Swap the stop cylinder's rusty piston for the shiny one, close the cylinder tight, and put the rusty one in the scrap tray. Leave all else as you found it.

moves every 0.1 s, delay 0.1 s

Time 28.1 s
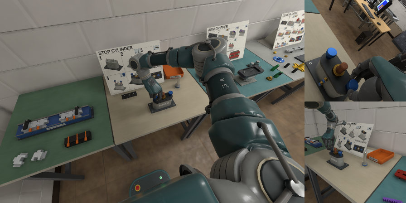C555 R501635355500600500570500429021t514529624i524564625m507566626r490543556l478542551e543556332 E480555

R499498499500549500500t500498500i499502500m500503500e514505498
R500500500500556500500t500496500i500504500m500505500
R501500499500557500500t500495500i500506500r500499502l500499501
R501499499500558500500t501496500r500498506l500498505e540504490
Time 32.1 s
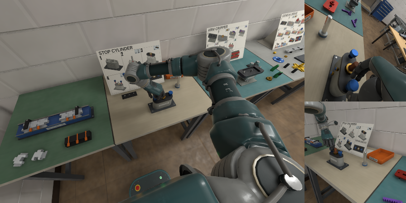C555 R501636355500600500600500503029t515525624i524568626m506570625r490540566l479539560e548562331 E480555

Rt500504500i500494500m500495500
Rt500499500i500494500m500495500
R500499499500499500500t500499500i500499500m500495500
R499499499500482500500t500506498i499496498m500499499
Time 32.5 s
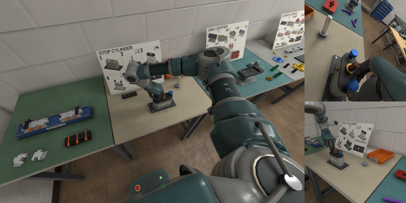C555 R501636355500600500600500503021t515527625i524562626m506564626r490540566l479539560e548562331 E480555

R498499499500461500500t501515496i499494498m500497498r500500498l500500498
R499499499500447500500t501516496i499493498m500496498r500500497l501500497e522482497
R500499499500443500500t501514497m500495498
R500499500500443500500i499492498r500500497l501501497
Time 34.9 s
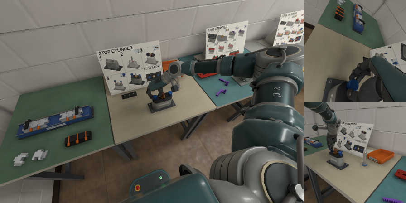C555 R500636355501600500400501496018t516530624i525562626m506563624r490542556l478542551e585552317 E480555

R499500501499448501500
R499499501500445501500e459511523
R499499500499443501500
R498499500499443500500e450504521
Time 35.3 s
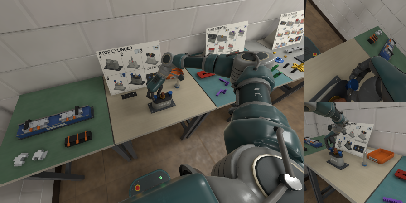C555 R501636355500600501428500431018t516531624i525563626m506564625r490542556l478542551e574560323 E480555

R498500500499443500500t498515495i498489497m501493498r500501500
R498500499500443500500e452497515
R498500499500443500500
R498499499500443499500e460492509
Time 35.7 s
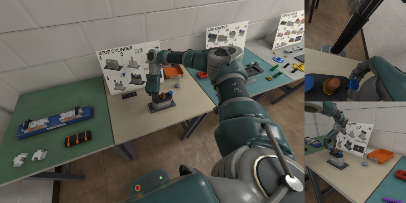C555 R501636355499600500489500401018t515531624i525562626m506564625r490543556l478542551e556560330 E480555

R498500499500443499500
R498499498500443499500e476491504
R498499498500455499500
R498499498500476499500
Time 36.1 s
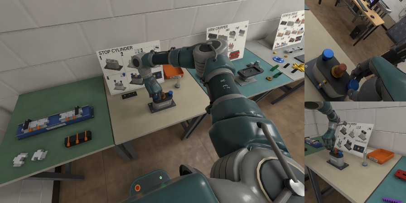C555 R501636356499600500570501429018t514530624i525561626m507565625r490543556l478542551e544557332 E480555

hold
Rt502515495m499492497
hold
R499500498500500500500
hold
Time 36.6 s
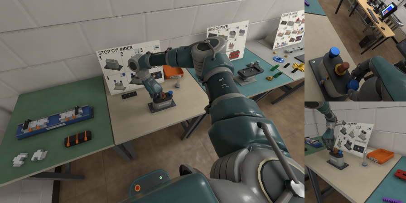C555 R501636355500600500578500438018t514530624i525561626m506564625r490543556l478542551e542556332 E480555

R499499498500502500500t501508498i498495499m500496499
R498498498500505500500t500501500i500501500m500500501
R498496498500509500500t500499500m500501500
R498494497500515500500t500499500i500501500m500502500e501498500
R499494498500527500500t500498500i500501500m500502499
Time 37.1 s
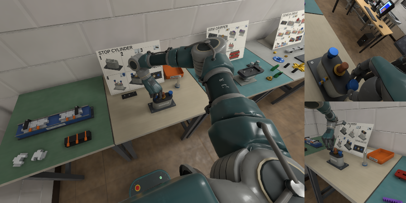C555 R501635355500600500575500433021t514529624i525563626m506566626r490543556l478542551e542556332 E480555

R499497499501542500500t500497500i500502500m500503500
R500500499500553500500t500494500i499508499m500505500r500498503l500499503e522511496
R501500499500557500500t501495500i499508498m500503500r500497504
R501499499500558500500i499506499r500498506l501498506e536504492
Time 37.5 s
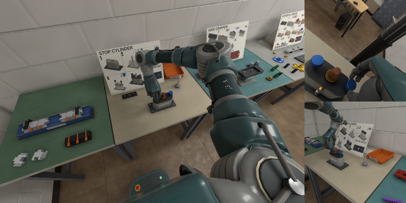C555 R501634355500600500531500405027t514526624i525567626m506569625r490543557l478541551e548558331 E480555

R500499498500558500500i499501500r500500504
R500499499501558500500r500500503l500500503e545499486
R500500499501557500500r500500502l500500502
R500499499501557500500i500499500r500500502l500500502e547494479
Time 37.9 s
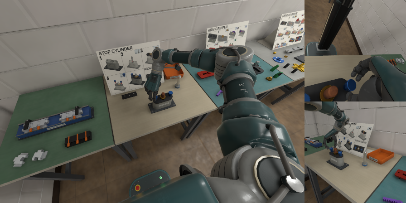C555 R500635355501600500452500412034t515523624i524572625m506571625r490541563l479539557e564559327 E480555

R500499498501558501500r500500502
R500499498501554501500r500500502e538489478
R500499498501548501500l500500501
R499499499501543500500
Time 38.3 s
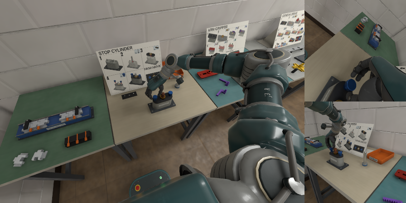C555 R500635355501600500407501464033t515523624i524571625m506571625r490541565l478539559e581556318 E480555

R498500498501537500500
R498499498501530500500
R499499498500525500500e498475500
R500499498500524500500e497482501
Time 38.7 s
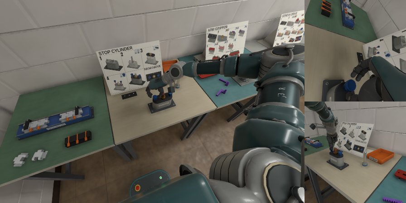C555 R500635356500600500402500520033t515523624i524571625m506571625r490541566l478539560e587550315 E480555

R499499498500524500500
R499500497500526500500
R500500498500528500500
R500499499501530500500
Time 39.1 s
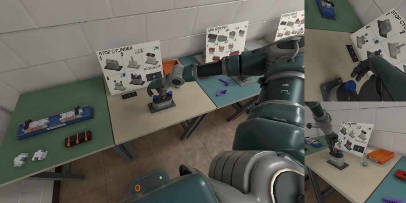C555 R500635355500600499416501555033t515523624i524571625m506571625r490541566l478539560e587546315 E480555

R499499500501532500500
R498499500501540500500
R498499499500549500500e479514515
R498499499500555500500
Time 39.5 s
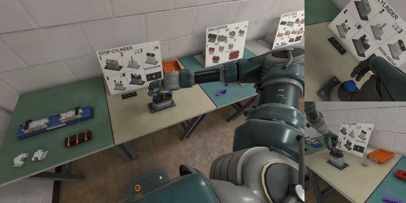C555 R500635355500600500450500586033t515523624i524571625m506571625r490541566l478539560e586553315 E480555

R499500499501557499500e459511525
R499500498500558499500
R499500498500558499500e453511522
R499500497499558499500
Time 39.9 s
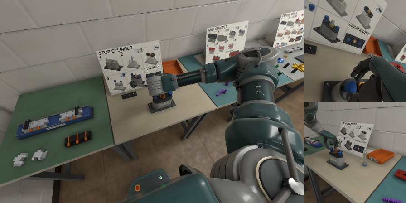C555 R500634356499600500525500597033t515523624i524571625m506571625r490541566l478539560e572558324 E480555

R499499498500558499500
R499500497499558499500e461514510
R500501497499556499500m500501500e464501509
R501504498499545499500e470489508
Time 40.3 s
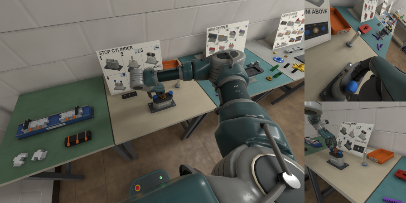C555 R501634356499600501587501549032t515523624i524571625m506569625r490541566l478539560e556563329 E480555

R500505499500531499500e479492505
R500504499500516500500e490498502
hold
hold
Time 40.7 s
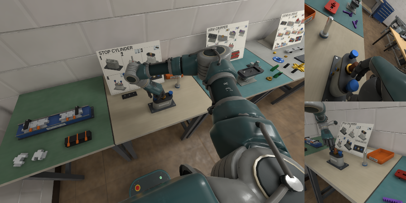C555 R501636355500600500600500503033t515523624i524571625m506571625r490541566l478539560e548561331 E480555

hold
hold
Rt500504500i500496500m500495500
hold
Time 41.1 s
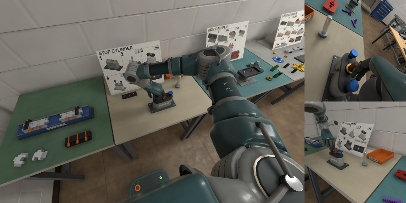C555 R501636355500600500600500503033t515523624i524570625m506571625r490541566l478539560e548561331 E480555

Rt500504500i500496500m500495500
Rt500504500i500496500m500495500
Ri500496500m500495500
Rt500499500i500496500m500495500
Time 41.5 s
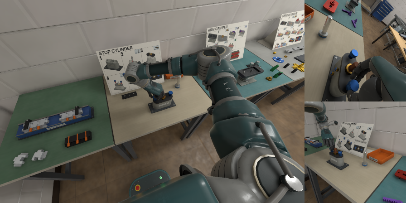C555 R501636355500600500600500503023t515527624i524565625m506565625r490541566l478539560e548561331 E480555

R499499499500490500500i500495500m500500499
R499500499500469500500i500495500m500501499
R499500499500452500500t500502500i500499500m500498499e518484498
R499499498500444500500t501508499i499498499m500494499r500500499l501500499
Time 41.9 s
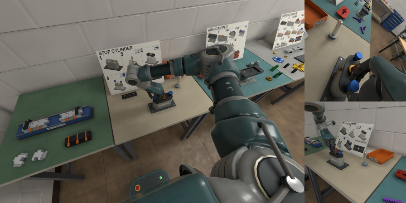C555 R501636356500600500598500520022t515526624i524561626m506565625r490541566l478539560e550560331 E480555

R499499499500443500500t501515496i498495497m500493498r500500497l501500497
R499499500500443501500t501514496i498492497m500493497e538485489
R500499500500443501500t501515496m500492497r500500497
R500499500500443501500t501516496m500492497r500500497l500500498e544487481
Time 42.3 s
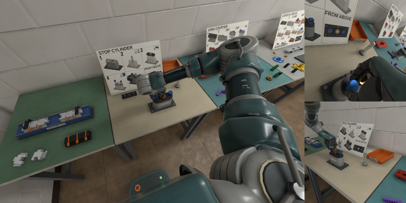C555 R501636356500600499555500584019t515528624i523561625m506562625r490540563l479539557e561553329 E480555

R500499499500443500500t501517495l501500498
R500499500500443500500t500517495m500493497r500500497l501501498e546499474
R500499500500445501500r500500497l500501498
R501500500500449501500e526490482
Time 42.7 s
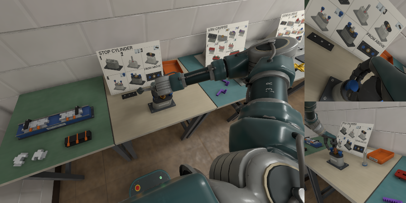C555 R500636355501600499468501595018t516528624i523561625m506561625r490540560l479540555e579549321 E480555

R501500499500454501500t499516495r500501497l500500498
R500500500500465501500
R500500500500477501500t498516496l500501498
R500500500500483501500
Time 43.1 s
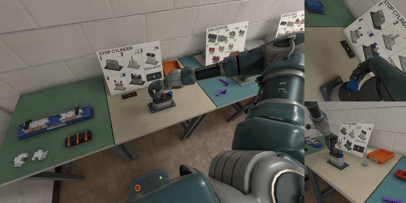C555 R500637355500600500421500562018t517528624i523562625m506561625r490541557l479540552e585544316 E480555

R500500500499485500500r499501499e485476506
R501500501499485500500e488485505
R500500501500485499500
R500500501500484500500
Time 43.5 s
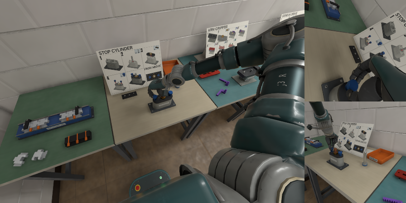C555 R501636355500600500410500543018t516528624i523562625m506561625r490542556l478541551e581537318 E480555

R500500500500480500500t497516495r500501500e517538494
R501500500499474500500e516546494
R501500501499470500500
R500500501499466501500e497534501
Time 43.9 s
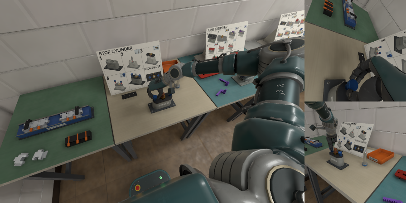C555 R500636356501600500401501513018t516529624i524563625m506562625r490543556l478541551e585548317 E480555

R500500500499458501500
R500500500499450501500t496515495
R500500500499445500500
R499500500499444500500e456509522
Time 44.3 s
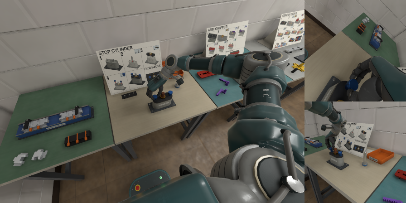C555 R501636356500600501412500453018t516529624i524563625m506562625r490543556l478541551e580558320 E480555

R499500500499443500500t497513496m500490496
R499500500499443500500e450502519
R499500500499443499500
R499500500500443499500e453494513
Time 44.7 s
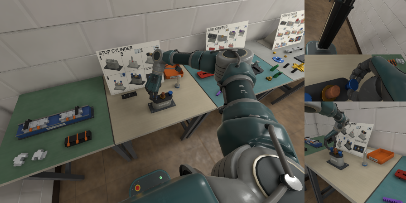C555 R501636356499600500462500408018t515530624i524563625m506563625r490543556l478541551e562561328 E480555

R499500499500443499500
R499500499500443499500e465491507
R499500499500443499500
R499499499500448499500
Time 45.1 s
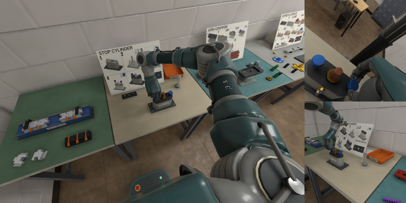C555 R501636356499600500548501412018t514530624i524563625m506563625r490543556l478541551e547558332 E480555

R498499499500467499500
R498500499500487499500
Rt501514496i500493498m499489495e494498501
R498500499500500500500
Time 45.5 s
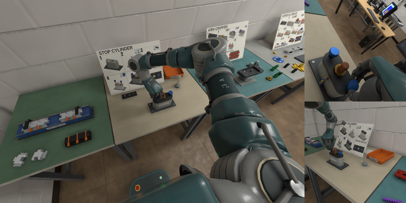C555 R501636356500600500579500438018t513529624i523562625m506563625r490543556l478541551e543556332 E480555

hold
Rt501513497
R498499499500503500500t501506498i499497499m500495498
R498498499500505500500t500499500i500501500m501500500
R498496499500511499500i500501500m500501500
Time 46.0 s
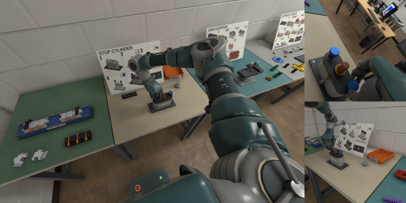C555 R501636356500600500578500438018t513529624i525562625m505563625r490543556l478541551e542555332 E480555

R498495498500517499500t500498500i500502500m500501500
R498495498500529500500t500498500i500502500m500501499
R499497497500544500500t500496500i500503500m500502499e514507498
R500499498500554500500t501496501i499507500m500505500r500499504l500499503
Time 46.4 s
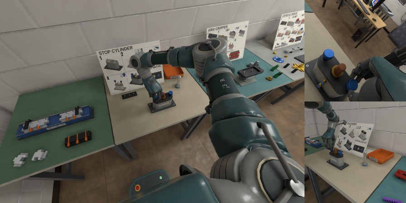C555 R501635355500600500562500421023t513527624i525565626m505566625r490543556l478541551e544557332 E480555

R500499498500557500500e530506494
R500499498500558500500t502498501i499504500r500497504l501497504
R500499498500558500500m501501500r500499505l501499504e540502490
R500499498500558500500t501499500i500499500r500499505l501499504
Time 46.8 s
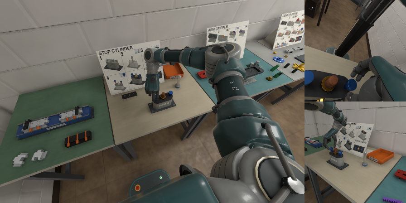C555 R501634355500600501489501401033t514523625i524572626m505571625r490541560l478540554e555559330 E480555

R500499499500558500500r500500504e548498481
R499499499500558500500l500500502
R499499498500558500500r500500501e545491476
R499499498501554501500r500500501l500500501
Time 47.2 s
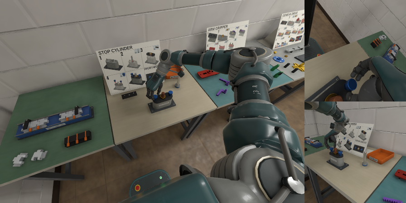C555 R501634355501600500421501439033t514523625i524571626m506571625r490540565l479539559e574557323 E480555

R500499498501549501500e528486482
R499500498501544500500
R498499498501536500500e508478493
R498500498501529500500
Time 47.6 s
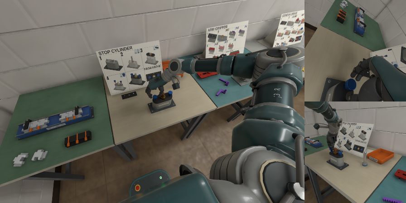C555 R500635356501600500400501505034t514522625i524571626m506571625r490540566l479539559e585552316 E480555

R499499499501525500500
R499499497500524500500e502492498
R499499496500525500500e507508495
R500500497500528500500e511522493
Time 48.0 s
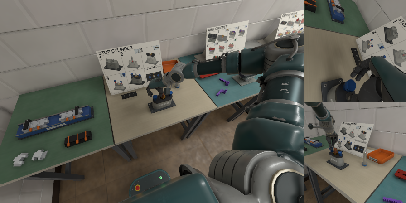C555 R500634356500600500409500541034t514522625i524571626m506571625r490540566l479539559e586545315 E480555

R500500499500531500500
R500499500501533500500
R498500500501539500500
R498499499501547500500
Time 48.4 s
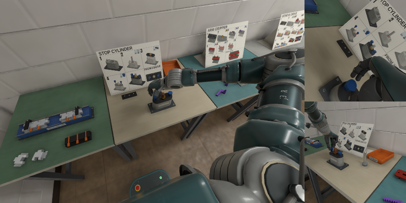C555 R500635355500600499433501574034t514522625i524571626m506571625r490540566l479539559e589553313 E480555

R498499499501554500500
R499499499501557499500e463514524
R499500499500558499500
R499499499500558499500
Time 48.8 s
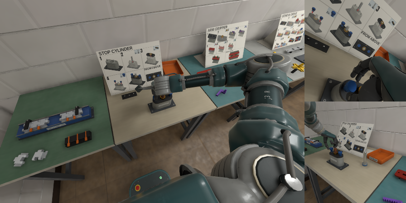C555 R500635356499600500497500600034t515522625i524571626m506571625r490540566l479539559e579559320 E480555

R499500497500558499500e455514519
R499500497499558499500
R499500498499558499500e458513512
R499501497499558499500e461502511
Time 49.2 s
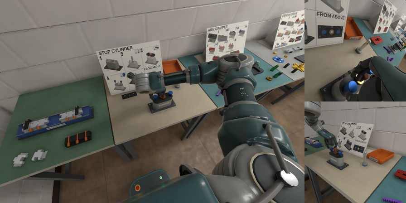C555 R501634356499600501570500571033t515522625i524571626m506571625r490540566l479539559e562565327 E480555

R501502497499550498500e467489510
R501503499500536499500m499502501e477485507
R500503499500521500500m500501500e487488504
hold
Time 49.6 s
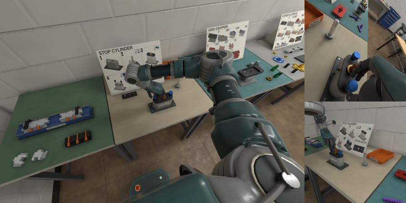C555 R501635355500600500599500511033t515522625i524571626m506571625r490540566l479539559e550563330 E480555

hold
R500500499499500500500
hold
R499500499500500500500i499501500
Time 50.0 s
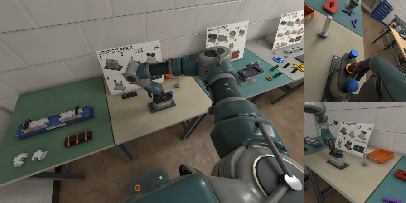C555 R501636355500600500600500503033t515522625i524570626m506571625r490540566l479539559e548562331 E480555

Rt500504500i500497500m500498500
Rt500506500i500495500m500495500
Ri500495500
Rt500505500i500494500m500495500
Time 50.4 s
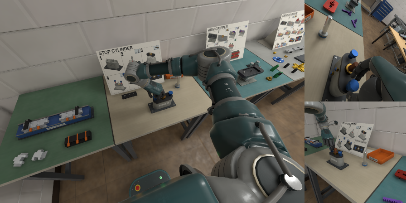C555 R501636355500600500600500503031t515524625i524569626m506570625r490540566l479539559e548562331 E480555

Rt500505500i500494500m500495500
Rt501500500i500494500m500495500
R500500498500496500500t501503499i500498499m500499500
R500500499500478500500t501511497i499496498m500497498r500500498l500500499
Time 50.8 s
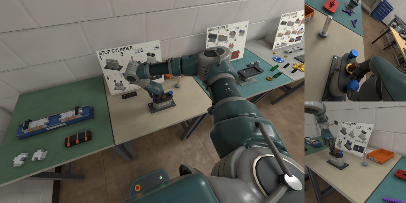C555 R501636355500600500600500503021t515528625i524563626m506565626r490540566l479539559e548562331 E480555

R499500499500458500500t501518494i499494497m500495497r500500497l501500497e517487498
R500499499500446500500t501519494i498492497m500493497
R500499499501443500500r500500497l501501497e529481494
R501499500501443500500r500500497l501501497
